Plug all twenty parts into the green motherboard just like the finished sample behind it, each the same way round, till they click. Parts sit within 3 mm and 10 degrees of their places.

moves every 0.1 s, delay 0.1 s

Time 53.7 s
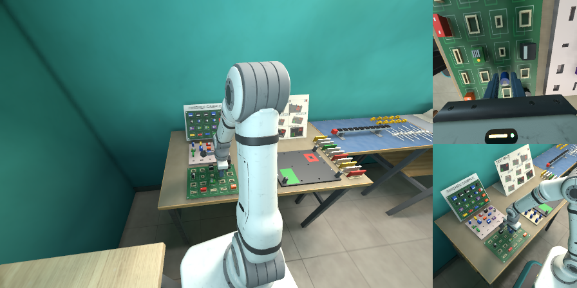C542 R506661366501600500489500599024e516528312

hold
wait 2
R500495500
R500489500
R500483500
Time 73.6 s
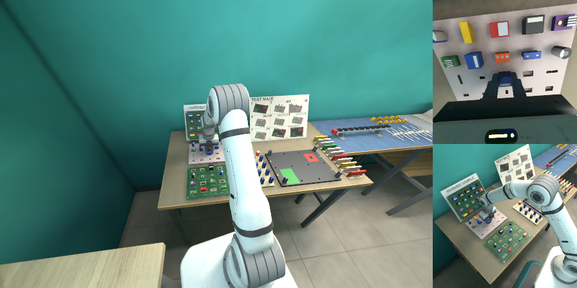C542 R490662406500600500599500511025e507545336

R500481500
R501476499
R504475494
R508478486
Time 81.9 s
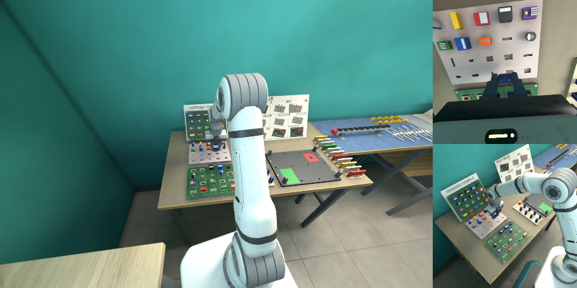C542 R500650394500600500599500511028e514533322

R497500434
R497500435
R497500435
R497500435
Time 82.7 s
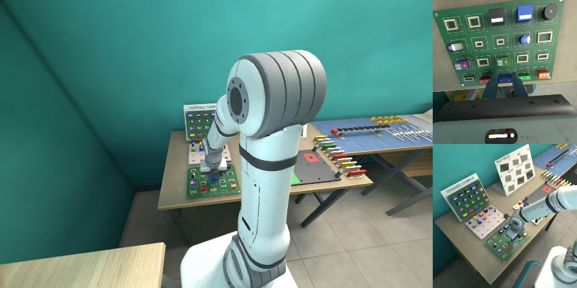C542 R497653346500600500599500511028e516521292

R499512492
hold
R500500499
hold
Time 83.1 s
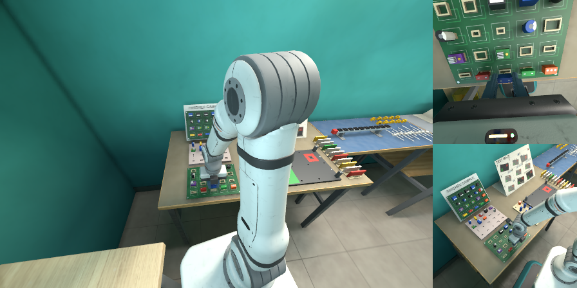C542 R496656343500600500599500511028e515521294

R500501500
R500506500
R500513500
R501515501
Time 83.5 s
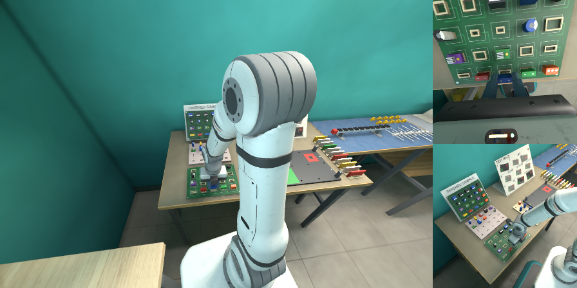C542 R496659343500600500599500511028e514522296

R502512502
R501510500
R500510498
R499509499
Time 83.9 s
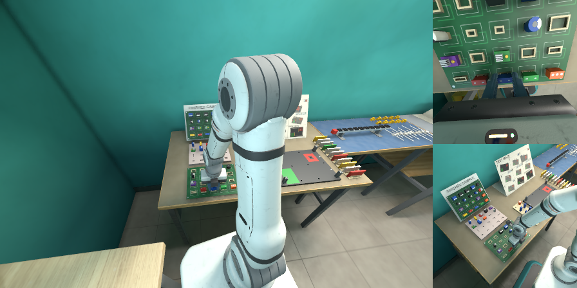C542 R497662344500600500599500511028e513523299

R498509501
R499505501
R500500500
R500499500
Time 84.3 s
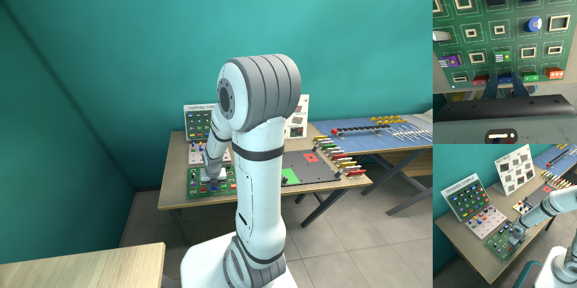C542 R497661343500600500599500511028e513523299

hold
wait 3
R500498501
hold
hold
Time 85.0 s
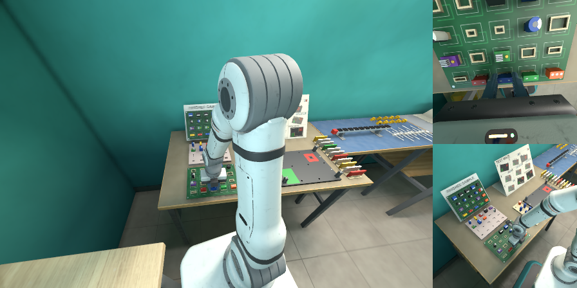C542 R497661343500600499599500511028e513523299

R500498501501500500510
R500498501501500500507
R500499500
hold
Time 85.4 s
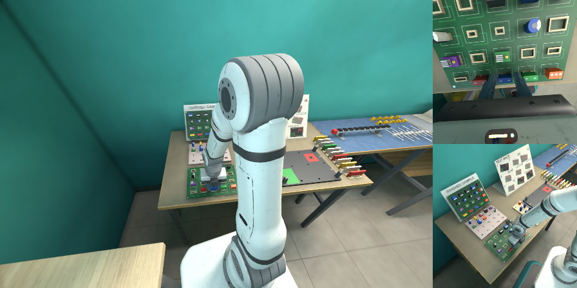C542 R497661344500600500599500511036e513523298

hold
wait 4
R500494500
R500488500
R500482500
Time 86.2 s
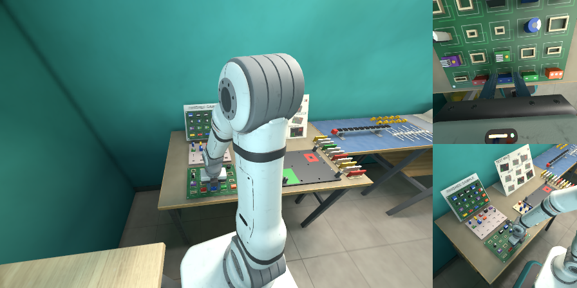C542 R497659343500600500599500511035e514522296

R500481502
R498486514
R496494529
R494500547
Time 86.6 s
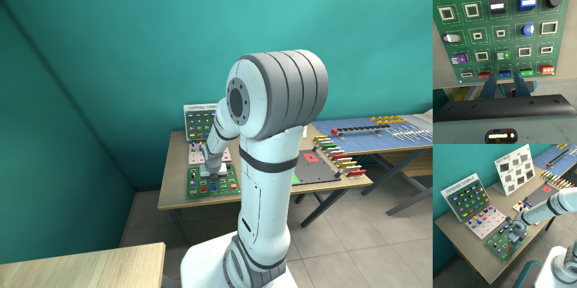C542 R496653348500600501599500511035e515521295

R493501558
R493500564
R492500565
R492500564
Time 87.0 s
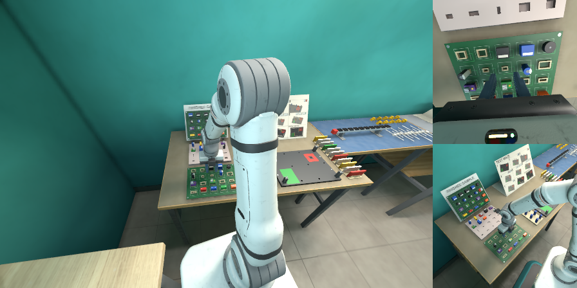C542 R494653371500600500599500511035e512528312

R492500564
R493500564
R493501563
R493501557
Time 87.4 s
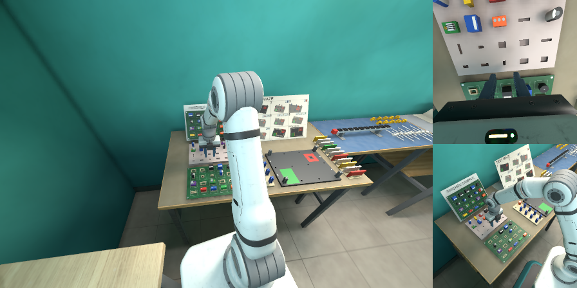C542 R491653398500600500599500510035e509539329

R494501549
R496504534
R497508519
R498506508
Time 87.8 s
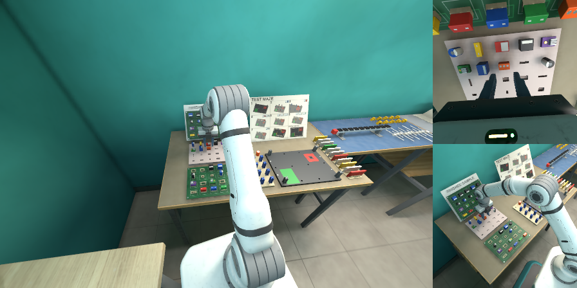C542 R489655416501600500599499510035e507548339

hold
hold
hold
R500508500
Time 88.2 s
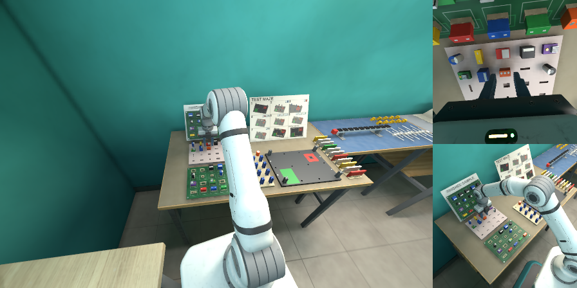C542 R489656417500600500599499510035e507549340

R501517500
R501520499
R500516499
R500509499
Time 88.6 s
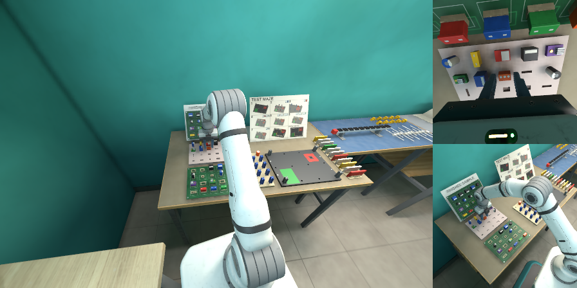C542 R489662417500600500599500510035e506552342

hold
hold
R500499500500500500465
hold
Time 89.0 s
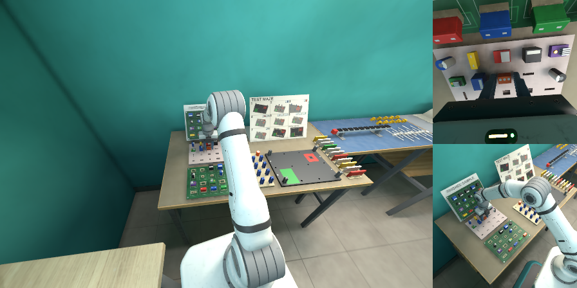C542 R489663417500600500599500511034e506552342

hold
hold
hold
hold
R500494500
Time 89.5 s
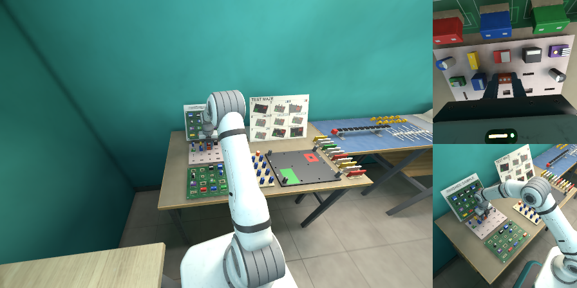C542 R489663417500600500599499511025e506552342

R500488500
R500481500
R501477497
R507475487
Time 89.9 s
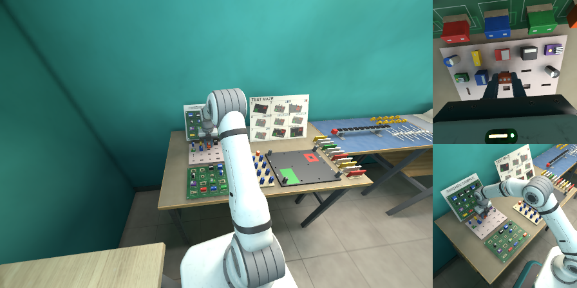C542 R489656417500600500599500510025e507549340

R514477474
R522486460
R527495449
R530499444
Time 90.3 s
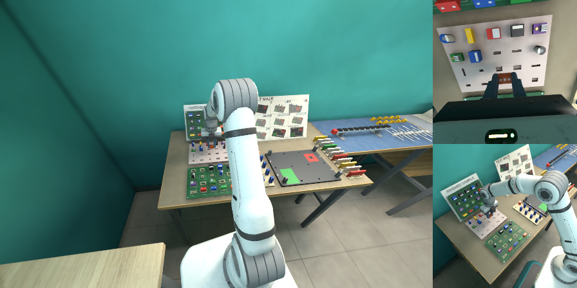C542 R497650402500600501599500511025e512537327

R531499443499500500500
R531500444
R531501444
R530504444
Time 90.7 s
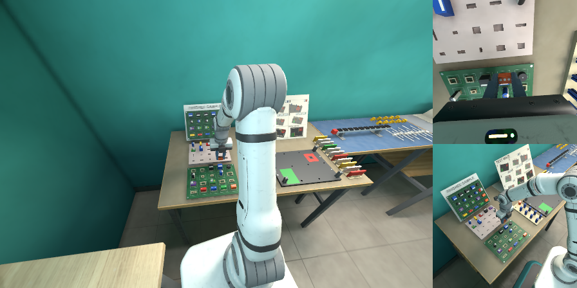C542 R509651378500600500599500511025e518527311

R529508446
R525514455
R519516466
R510512481
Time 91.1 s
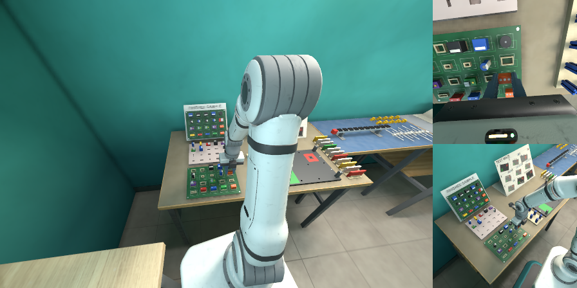C542 R519656359500600500599500511025e523523302

hold
hold
hold
hold
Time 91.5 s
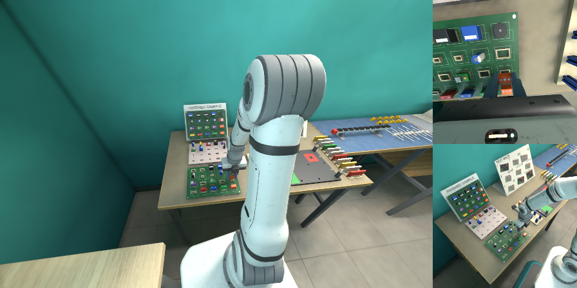C542 R520657357500600500599500511025e523523302

R500507500
R500513500
R501515501
R502512501
